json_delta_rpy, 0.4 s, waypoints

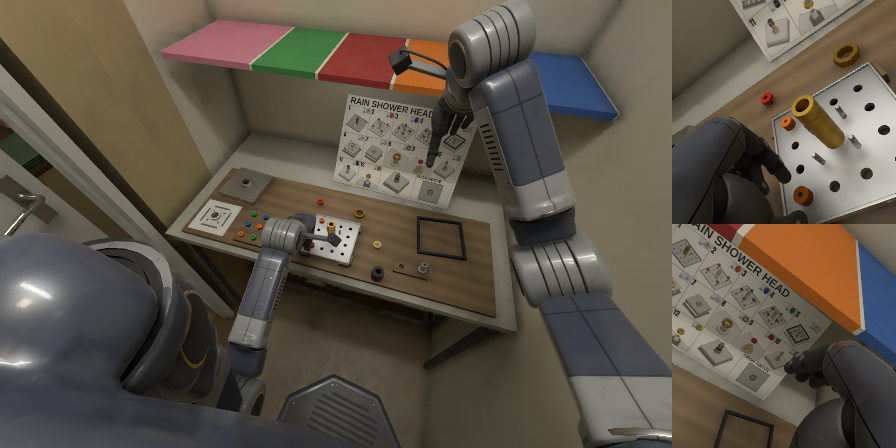R 592 17 372, 0 0 -100, 100 0 0, 96, tips 15 -12 123, 21 106 124, 4 106 125, -13 107 122, -28 104 102. L 457 262 59, 5 1 -100, -96 -26 -5, 15, tips 15 -26 124, 15 -68 126, 6 -43 74, -10 -40 66, -21 -39 59. Camera 103 30 689, 56 24 -80, 39 -92 0

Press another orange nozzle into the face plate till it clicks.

{"right": {"position": {"x": 0.2, "y": 0.0, "z": -0.1}}, "left": {"position": {"x": 2.5, "y": 43.3, "z": 9.3}, "rotation": {"roll": -0.3, "pitch": 0.8, "yaw": -1.4}, "grip": 0.19, "thumb": {"thumb_x": 0.0, "thumb_y": 3.0, "thumb_z": 0.0}, "index": {"index_x": 0.0, "index_y": -2.0, "index_z": 0.0}, "middle": {"middle_x": -0.3, "middle_y": -0.3, "middle_z": 0.0}, "ring": {"ring_x": 0.0, "ring_y": 0.0, "ring_z": 0.1}, "little": {"little_x": 0.2, "little_y": 0.0, "little_z": 0.1}}}
